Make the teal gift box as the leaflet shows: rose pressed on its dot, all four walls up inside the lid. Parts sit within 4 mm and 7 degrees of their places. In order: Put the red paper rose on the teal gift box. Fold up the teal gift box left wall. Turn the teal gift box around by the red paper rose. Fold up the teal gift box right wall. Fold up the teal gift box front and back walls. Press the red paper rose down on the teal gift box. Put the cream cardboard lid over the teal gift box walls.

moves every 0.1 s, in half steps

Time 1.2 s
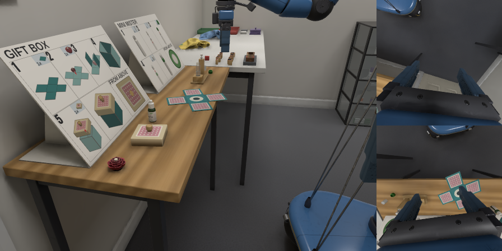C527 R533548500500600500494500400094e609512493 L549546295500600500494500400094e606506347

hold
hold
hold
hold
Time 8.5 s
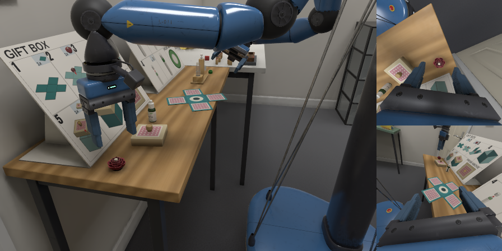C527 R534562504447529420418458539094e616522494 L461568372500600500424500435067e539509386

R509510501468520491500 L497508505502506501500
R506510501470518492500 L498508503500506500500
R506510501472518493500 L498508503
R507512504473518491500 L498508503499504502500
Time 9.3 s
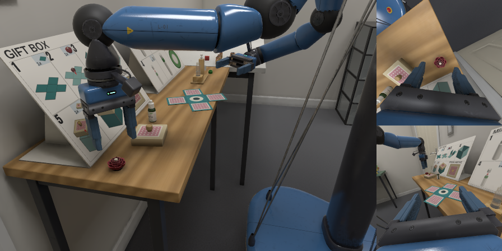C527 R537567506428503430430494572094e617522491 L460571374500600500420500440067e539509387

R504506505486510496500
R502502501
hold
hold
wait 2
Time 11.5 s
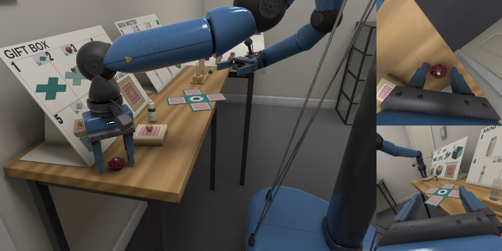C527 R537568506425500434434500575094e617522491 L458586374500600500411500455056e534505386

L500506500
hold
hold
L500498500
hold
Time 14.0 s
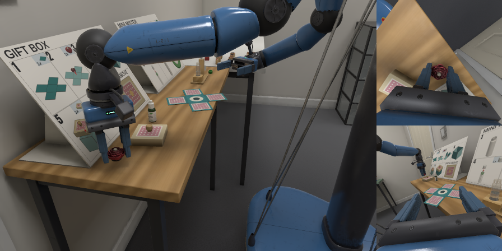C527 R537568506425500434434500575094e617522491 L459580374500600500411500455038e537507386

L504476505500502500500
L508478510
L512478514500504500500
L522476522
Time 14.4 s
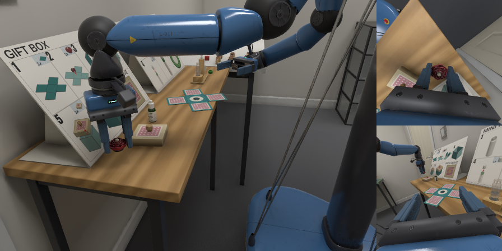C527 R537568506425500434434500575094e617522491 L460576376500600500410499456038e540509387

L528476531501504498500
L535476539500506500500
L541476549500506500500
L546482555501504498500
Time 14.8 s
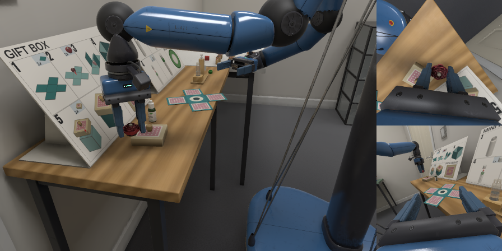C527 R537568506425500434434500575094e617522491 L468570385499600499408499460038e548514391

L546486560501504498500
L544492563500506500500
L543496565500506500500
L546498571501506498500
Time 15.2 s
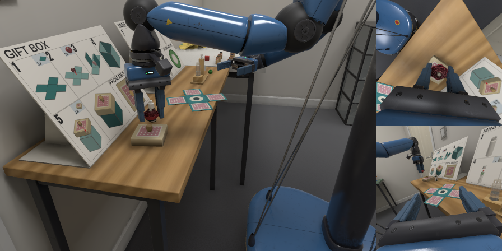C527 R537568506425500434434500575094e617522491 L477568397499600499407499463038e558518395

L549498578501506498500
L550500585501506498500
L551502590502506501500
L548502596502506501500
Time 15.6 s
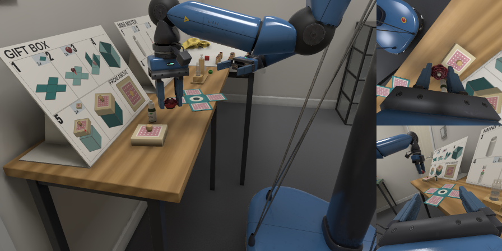C527 R537568506425500434434500575094e617522491 L489568417499600499405499468038e566520399

L544502595501506498500
L536500593501508498500
L531498590
L527500592503506499500
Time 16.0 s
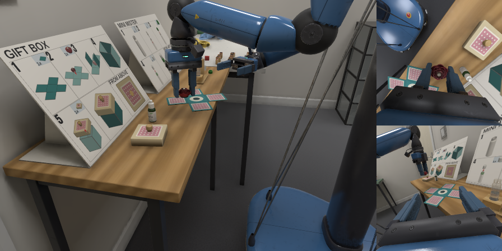C527 R537568506425500434434499575094e617522491 L497568437500600499404499472038e568520403

L524504593502506501500
L522510592500506500500
L522512589501506498500
L520516584
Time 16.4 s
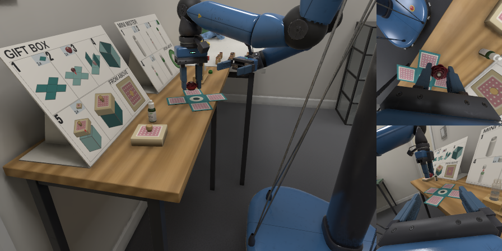C527 R537568506425500434434499575094e617522491 L502570458500600499403500477038e565518410

L515518576502504501500
L512518563502506501500
L510516550
L507514539500504500500
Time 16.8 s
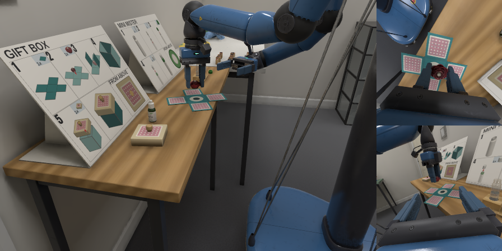C527 R537568506425500434434500575094e617522491 L505573471500600500402500480038e563516417

L504512528
L502514520
L503516515
L503514515502502501500
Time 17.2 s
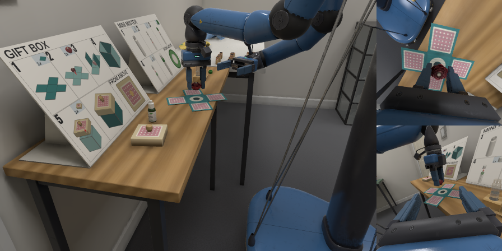C527 R537568506425500434434500575094e617522491 L506577477500600499402500481038e561515420

L502512513
L502512508
L502514504
L501512503
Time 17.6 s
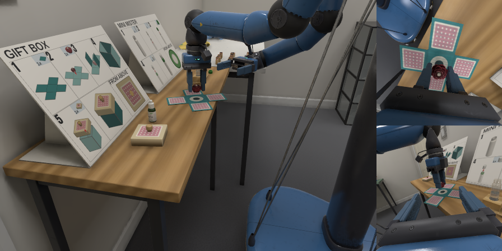C527 R537568506425500434434500575094e617522491 L506580479499600500402499482037e561514421

L499510502
L499504502500500500494
hold
L500500500
hold
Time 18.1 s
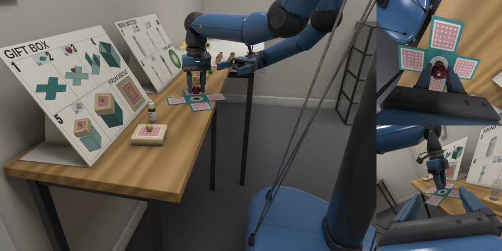C527 R537568506425500434434500575094e617522491 L506581480499600500402499482037e560514422

hold
hold
L501506498501500498500
L501512498
L501514498
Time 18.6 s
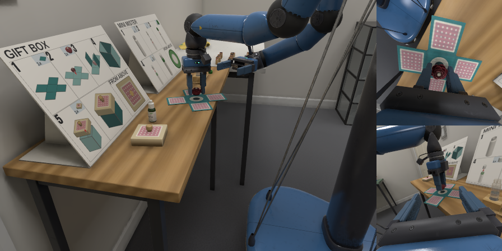C527 R537568506425500434434500575094e617522491 L506583479500600500402500482037e560514422

L500514500
L500514500
L500512500
L500508500
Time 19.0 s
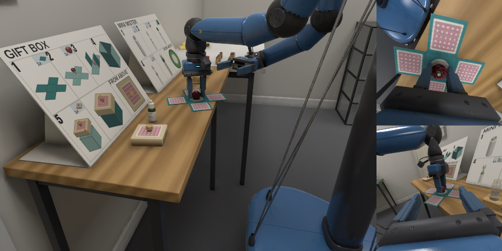C527 R537568506425500434434500575094e617522491 L506586479500600500402500482037e560514422

L501506498
L500504500
L500504500
L500504500
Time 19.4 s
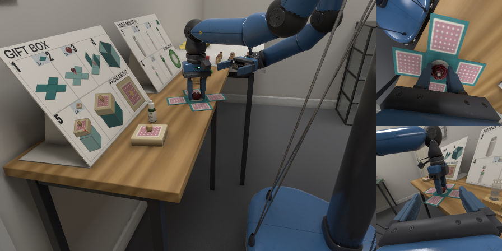C527 R537568506425500434434499575094e617522491 L506587479500600500402500482037e560514422

L500506500
L500508500
L500510500
hold
R497500501
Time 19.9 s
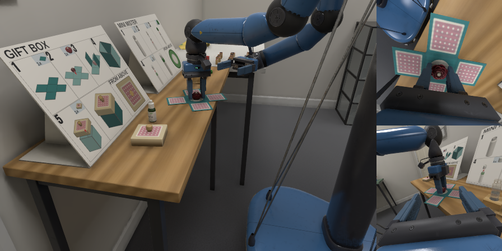C527 R538568506425500434434499575094e617522491 L506587479500600500402500482037e560514422

hold
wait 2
L500506500
L501504498
L501498498
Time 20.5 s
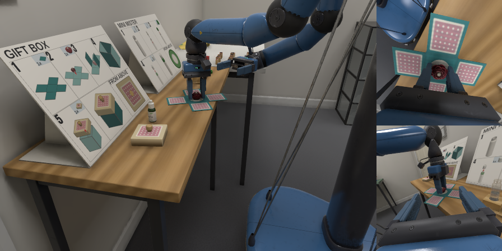C527 R537568506425500434434499575094e617522491 L506587479500600500402500482037e560514422

L501494498
L500490500
L502490501
L502490501
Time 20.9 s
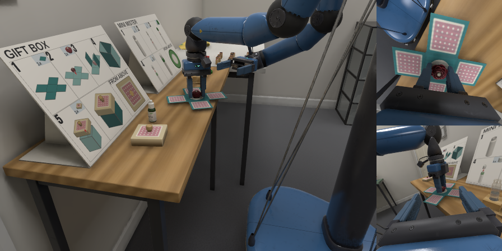C527 R537568506425500434434499575094e617522491 L506585479500600500402500482037e560514422

L500488500
L500490500
L500492500
hold
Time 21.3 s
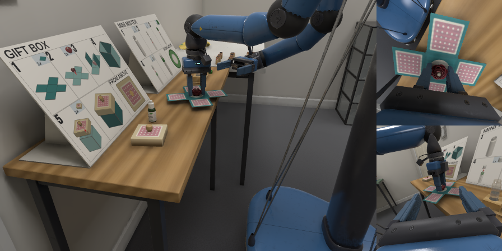C527 R537568506425500434434500575094e617522491 L506583479500600500402500482037e560514421

hold
hold
R498502499 L500492500500496500500
R497504498 L500484500500492500500
R497506498 L500480500500490500500
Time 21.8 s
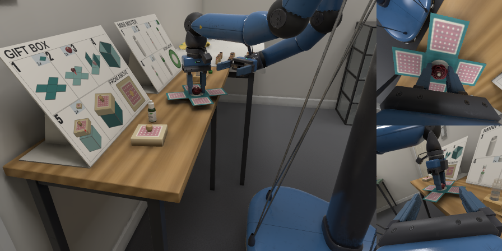C527 R537568506425500434434500575094e617522491 L506581479500600500402500479037e561514421

R498508496 L502478501500488500500
R496510495 L502478501500486500500
R492510493 L500478500500486500500
R491508492 L500478500500484500500
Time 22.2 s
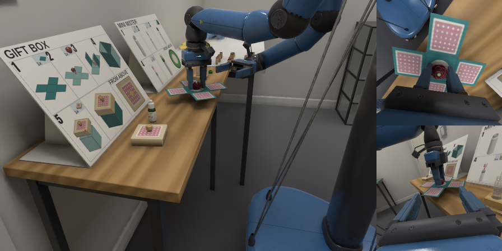C527 R536571505425500433433499575094e616522492 L506577479500600500405500470037e561514421

R491508492 L500476500500482500500
R489510491 L503478499500482500500
R487510490 L501480498500482500500
R485508489 L500480500498482499500
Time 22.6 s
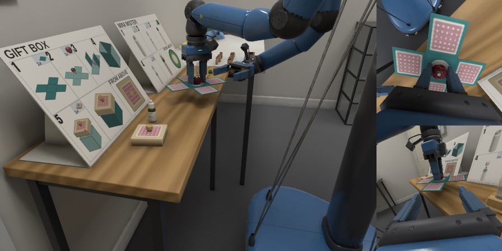C527 R534572503425500433433499575094e616522494 L507572479500600500409500458037e561515421

R485506489498498499500 L499480502500480500500
R484506488 L500484500500480500500
R483504485 L500488500500480500500
R481500484 L500490500500480500500
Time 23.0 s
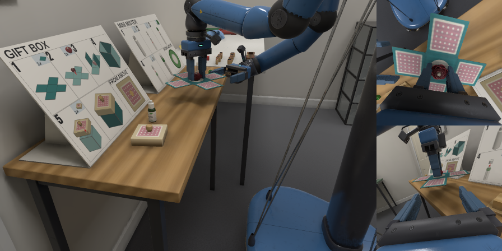C527 R530574500426500433433500574094e615522495 L506568480500600500417500444037e561514421

R481500484 L500494500500482500500
R480500483 L500496500500486500500
R477498480 L500496500500490500500
R475500479 L500498500500494500500
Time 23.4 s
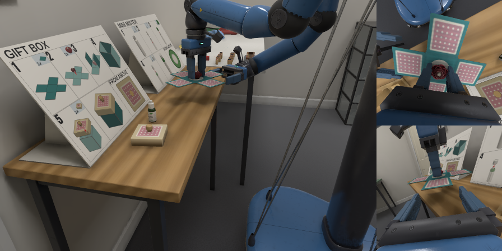C527 R525574496426500433433500574094e615522496 L506567480500600500424500435037e561514421

R475502479 L500500500500496500500
R475502479
R476502477
R475500479
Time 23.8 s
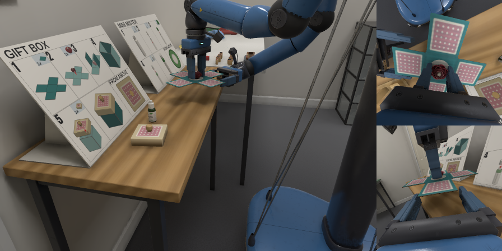C527 R520574492426500433433500574094e613522497 L506567480500600500426500433037e561514421

R475498479
R477498480
R482500480
R482498483
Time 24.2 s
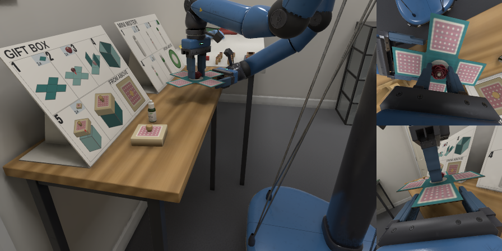C527 R514574487426500433433500574094e612522499 L506567480500600500425500433037e561514421

R483498485
hold
R497500498
R500500500
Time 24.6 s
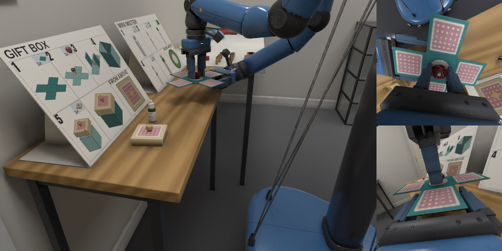C527 R512574485426500433433500574094e611522499 L506567480500600500425500433037e561514421

hold
hold
R498498499 L500502500
R498498499500502500500 L500504500
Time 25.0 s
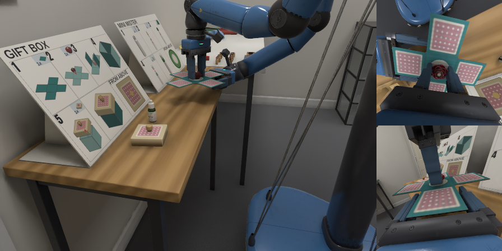C527 R512574485426500433433500574094e611522499 L506567480500600500425500433037e561514421

R498498499 L500506500
R498500499 L500508500
L501508498
L501506498
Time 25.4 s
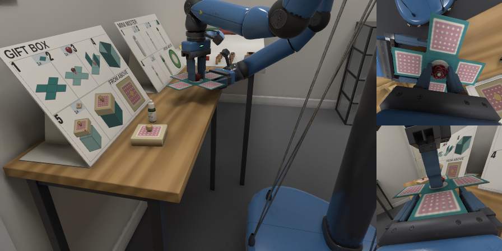C527 R511574484425500433433500575094e611522499 L506569479500600500425500433037e561514421

L503506499
L502506501
L500506500
L498506499
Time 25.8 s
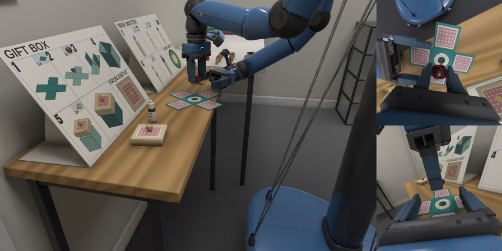C527 R511574484425500434434500575094e611522499 L506571479500600500425500433037e561514421

R501500498 L500506500
L500506500
L501506498
L501508498
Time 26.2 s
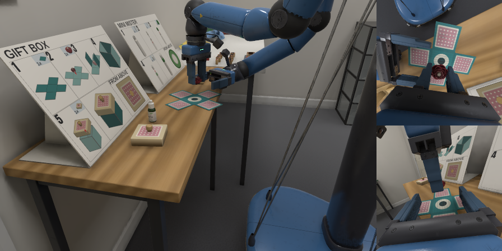C527 R511574484425500434434500575094e611522499 L506572479500600500425500433037e561514421

L501510498
L500510500
L500510500
L500510500
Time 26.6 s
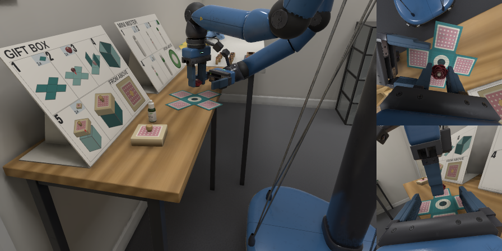C527 R511574484425500434434500575094e611522499 L506575479500600500425500433037e561515421

hold
hold
hold
R505500503501502498496 L500502500
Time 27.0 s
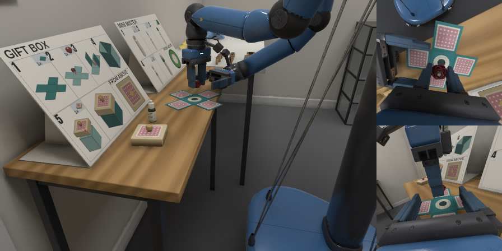C527 R511574484425500434434500575094e611522499 L506575479500600500425500433037e561515421

R511500509502504497490 L498506499
R515502511504504498500 L497508498
R516500509505504496488 L497508498
R518502508503504495500 L497508498
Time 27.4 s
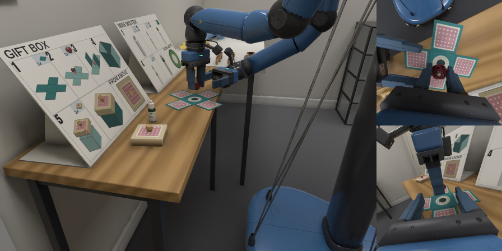C527 R515574486423504436436500577077e615522497 L506577479500600500425500433037e561514421

R518502508503506495493 L497508498
R521500508503506495500 L497510498
R521500508506506494491 L497512498
R521502508506506494500 L497510498
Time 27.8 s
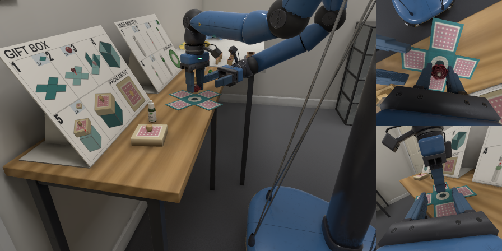C527 R519575488421510440440500580061e621522493 L505580479500600500425500433037e560514421

R522502506506506494491 L498510499
R522502506504506493500 L498512499
R523504504504506493490 L498512499
R522506502506506494500 L500510500
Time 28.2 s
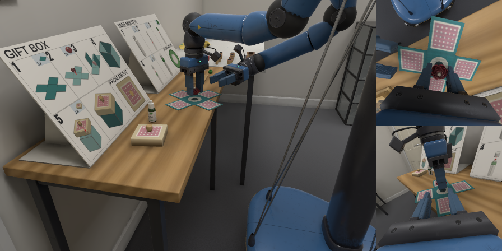C527 R523575489419515443443500582042e627520489 L505582478500600500425500433037e560514421

R523508500507506492488 L500510500
R528514496505504491500 L500510500
R531522490505504491489 L500508500
R531528486506504490500 L500508500
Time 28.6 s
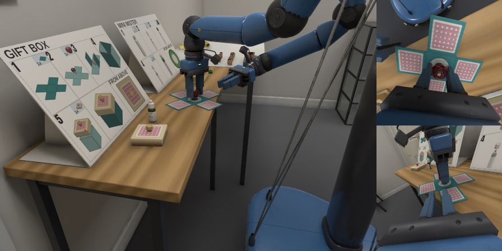C527 R530580488418524448446500584019e633519486 L505584478500600500425500433037e560514421

R530532485506504490490 L500508500
R521530487505504491500 L502508501
R516530489505502491500 L502506501
R510526492505502491500 L500504500
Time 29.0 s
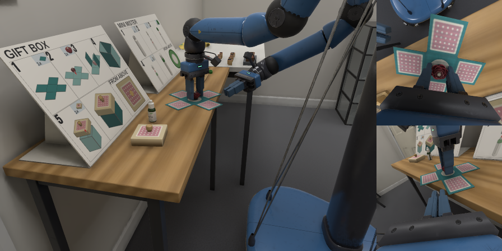C527 R535586486419532451448500585007e637517485 L505586478500600500425500433037e560514422

R504524493504500493500 L500504500
R501522494 L500504500
R499520497502500497493 L500504500
R498518496502500497500 L500504500
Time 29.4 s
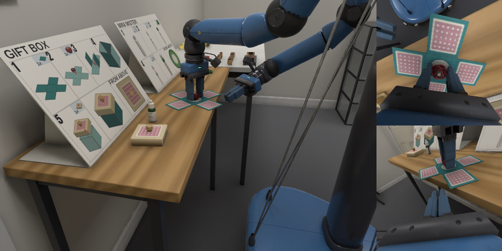C527 R535591485420535451448500585007e636518486 L505587478500600500425500433037e559514422

R496516495 L500504500
R495514497501498498500 L500506500
R494514499502498497500 L500508500
R491514499 L500510500
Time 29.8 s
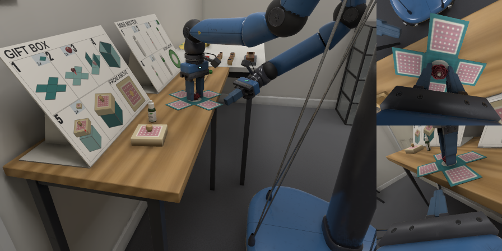C527 R534594484421537451447500585000e634519488 L505587478500600500425500433037e559513422

R491512499501500498500
hold
hold
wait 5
R497502501
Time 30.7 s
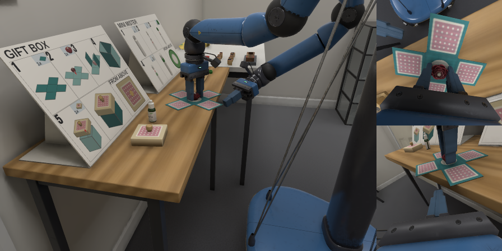C527 R533595484421537451447500585000e633519490 L505587478500600500425500433037e559513422

hold
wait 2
L500506500
R499500502 L500502500
L500498500
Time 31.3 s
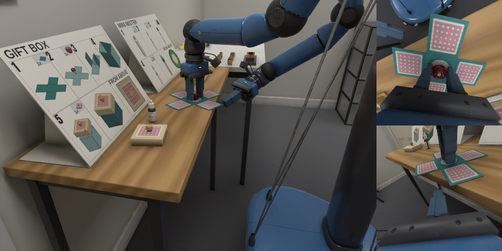C527 R533595484421538451447500585000e633519490 L505587478500600500425500433037e559514422

L500494500
L500490500
L502490501500498500500
L503494499500494500500
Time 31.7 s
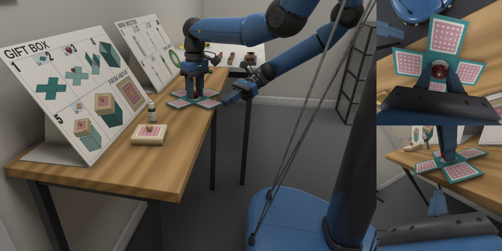C527 R533595484421538451447500585000e633519490 L505585479500600500426500433037e560514422

L503498499500490500500
L503500499500486500500
L503500499500482500500
L503500499500478500500
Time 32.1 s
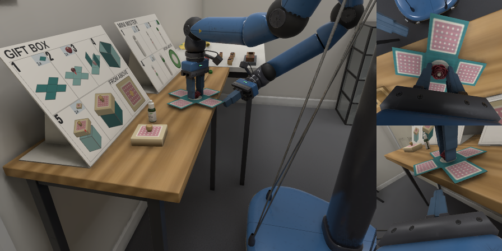C527 R533596484421538451447500585000e633519490 L505585478500600500433500426037e560514421

L503500499500476500500
L504500500500474500500
L504500500500474500500
L504500500500472500500
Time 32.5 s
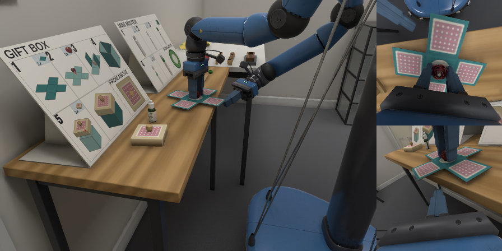C527 R533596484421538451447500585000e633519490 L506585479500600500447500415037e561514421

L505500499500470500500
L505500499500468500500
L505500499500468500500
L504498498500468500500
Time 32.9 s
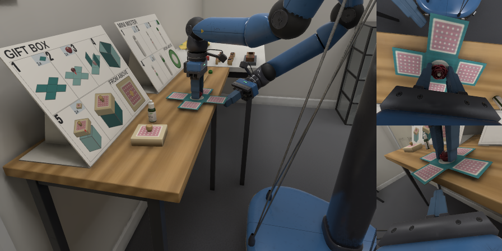C527 R533596484421538451447500585000e633519490 L507585478500600500471500404037e561515421

L503498499500468500500
L504498500500470500500
L504498500500470500500
L505498499500470500500
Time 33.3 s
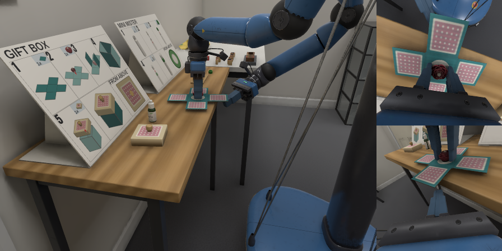C527 R533596484421538451447500585000e633519490 L508585478500600500491500400037e562515420

L505500499500472500500
L503500499500474500500
L503500499500476500500
L503502499500478500500
